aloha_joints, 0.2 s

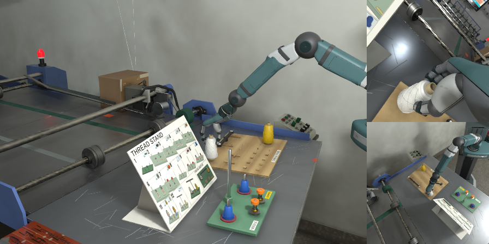R joints 39 54 83 6 0, 602 -412 113, 0 0 -100, 78 -62 0, 37, tips 15 18 124, 24 71 126, 6 69 125. Torso joints 803. Base. Camera 1010 1162 757, -17 -93 -32, -98 18 -2
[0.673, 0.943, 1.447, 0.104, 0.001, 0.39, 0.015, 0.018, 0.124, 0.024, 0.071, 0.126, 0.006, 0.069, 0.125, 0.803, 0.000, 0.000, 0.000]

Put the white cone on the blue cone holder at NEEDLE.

[0.650, 0.818, 1.579, 0.097, -0.001, 0.24, 0.015, 0.030, 0.122, 0.023, 0.064, 0.124, 0.006, 0.064, 0.124, 0.803, 0.000, 0.000, 0.000]
